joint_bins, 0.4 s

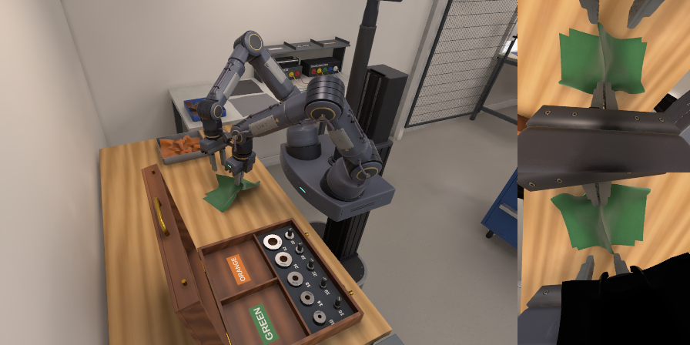R joints 2 36 21 97 -28 59 -82, 465 -109 95, -5 12 -99, 91 42 0, 36. L joints -15 41 21 104 -37 47 -5, 422 -13 74, 6 -12 -99, -90 -44 0, 2. Torso joints 485. Base. Camera 723 814 772, -34 -73 -60, -91 41 2

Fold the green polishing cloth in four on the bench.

142 100 119 133 136 139 140 84 128 129 128 128 128 128 128 98 128 128 128 128
